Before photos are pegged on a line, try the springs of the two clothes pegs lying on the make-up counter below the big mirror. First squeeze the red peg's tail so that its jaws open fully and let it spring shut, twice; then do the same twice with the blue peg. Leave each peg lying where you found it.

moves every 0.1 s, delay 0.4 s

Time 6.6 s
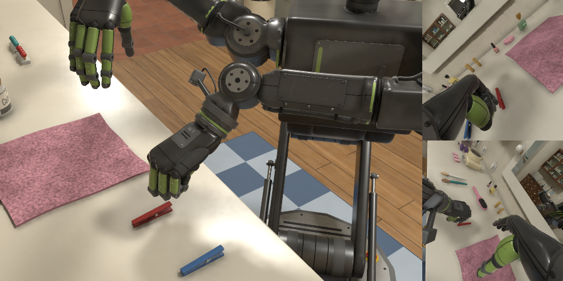C535 R460577414501600500479501402096t515488623i521606624m504606625r487607622l472604602e458558508 L480623384485598491583517553000t521456580i518454624m506456574r490460566l478461560e583579382

L501509500
Li499496501
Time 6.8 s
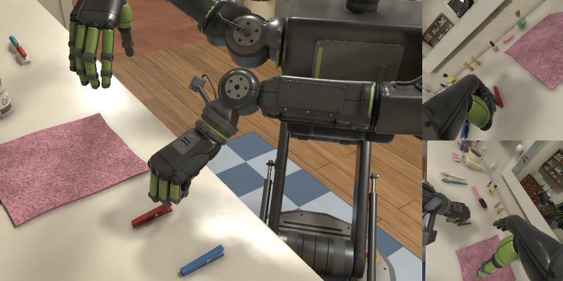C535 R460577414501600500479501402096t515488623i521606624m504606625r487607622l472604602e458558508 L480626384485598491583517553000t521456580i518454624m506456574r490460566l478461560e583580382

hold
L501507500
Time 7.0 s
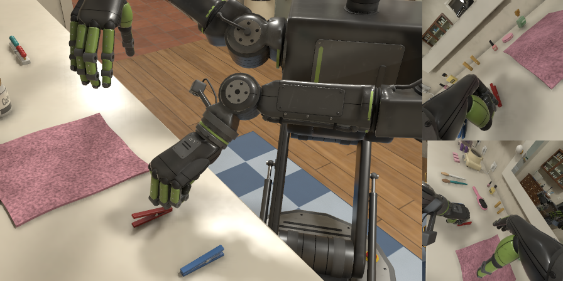C535 R460576414501600500479500402096t515488623i521606624m504606625r487607622l472604602e458558508 L481627384485598490583518553000t521456580i518455624m506456574r490460566l478461560e583582382

L501495500
L501482499
L504479496i499495502
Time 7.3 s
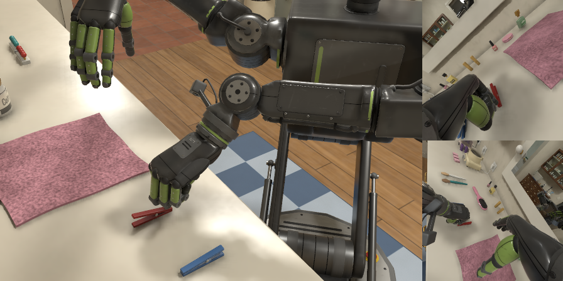C535 R460577415501600500479500402096t515488623i521606624m504606625r487607622l472604602e458558508 L480628384485598490583518553000t521456580i518455624m506456574r490460566l478461560e583582382

L509480491i499497501
L518484482i500498501
